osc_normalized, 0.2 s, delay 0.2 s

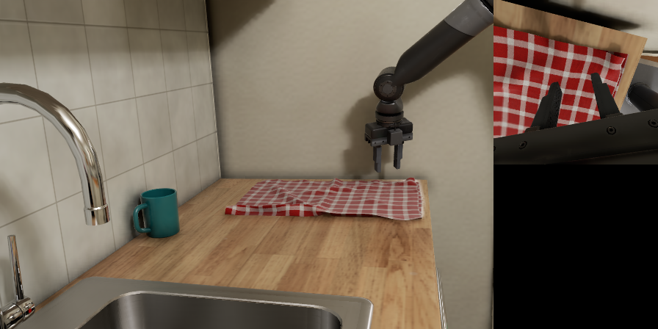R 531 -169 62, 6 -24 -97, -88 -46 6, 43. Camera 463 1170 369, 32 -93 -21, -95 -31 -7

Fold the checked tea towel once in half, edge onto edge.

[0.007, -0.036, -0.015, -0.047, -0.033, -0.212, 0.45]
